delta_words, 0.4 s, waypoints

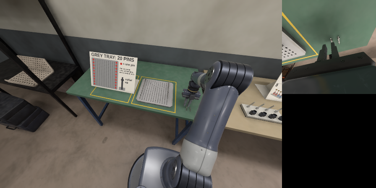R 349 628 421, -7 95 -30, 97 0 -24, 16. Base. Camera 665, 0 77 64, 100 0 0

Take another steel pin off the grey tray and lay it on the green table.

R left 68 up 30 away 36 tipaway 15 ccw 1 tipright 3 B500500500
